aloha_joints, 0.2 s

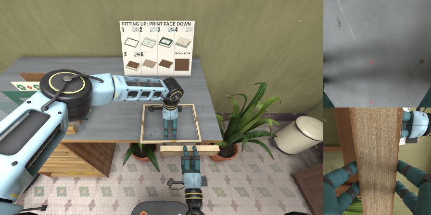R joints -15 35 -65 109 -97 -71 109, 338 -112 867, 100 -1 0, 0 0 100, 47, tips 18 -32 131, 19 32 131, -19 32 131, -19 -31 131. L joints 87 0 -114 67 -84 66 68, 486 -37 863, 1 0 -100, 100 2 1, 112, tips 19 89 118, 19 -88 117, -19 -89 117, -19 89 117. Torso joints 737. Base. Head 0 51. Camera 128 -1 1430, 62 0 -78, 0 -100 0
[1.522, 0.000, -1.988, 1.172, -1.461, 1.160, 1.181, 1.00, 0.019, 0.089, 0.118, 0.019, -0.088, 0.117, -0.019, -0.089, 0.117, -0.019, 0.089, 0.117, -0.270, 0.606, -1.126, 1.907, -1.690, -1.239, 1.905, 0.42, 0.018, -0.032, 0.131, 0.019, 0.032, 0.131, -0.019, 0.032, 0.131, -0.019, -0.031, 0.131, 0.737, 0.000, 0.000, 0.000, -0.002, 0.898]

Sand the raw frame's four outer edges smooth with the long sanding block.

[1.533, 0.006, -1.978, 1.183, -1.443, 1.187, 1.163, 1.00, 0.018, 0.098, 0.108, 0.019, -0.118, 0.071, -0.019, -0.118, 0.072, -0.019, 0.117, 0.074, -0.355, 0.627, -1.184, 1.923, -1.785, -1.329, 1.924, 0.29, 0.018, -0.009, 0.125, 0.020, -0.003, 0.118, -0.018, -0.003, 0.119, -0.018, 0.003, 0.118, 0.736, 0.000, 0.000, 0.000, -0.004, 0.896]
